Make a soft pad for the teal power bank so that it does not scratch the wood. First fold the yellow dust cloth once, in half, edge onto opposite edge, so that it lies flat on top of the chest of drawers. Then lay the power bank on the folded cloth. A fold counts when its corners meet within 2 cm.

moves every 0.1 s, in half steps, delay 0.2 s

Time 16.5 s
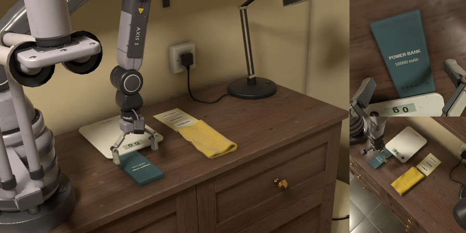C525 R469639482500600500416500446088

R502514500
R500506500
R500502500
R500504500
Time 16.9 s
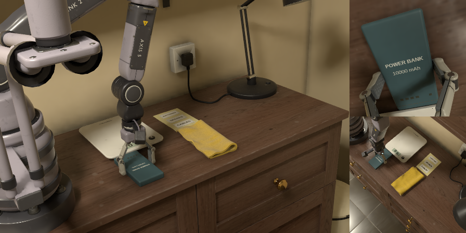C525 R469641482500600500416500446068

R500502500
R500500500
R498490500
R498478500
R500460500
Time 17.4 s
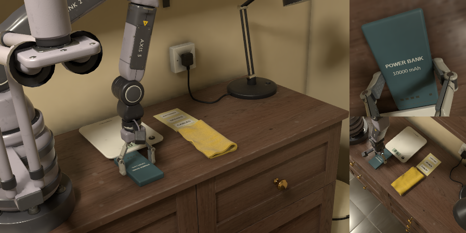C525 R469640482500600500416500446067

R500450500
R500466500
R500488500
hold
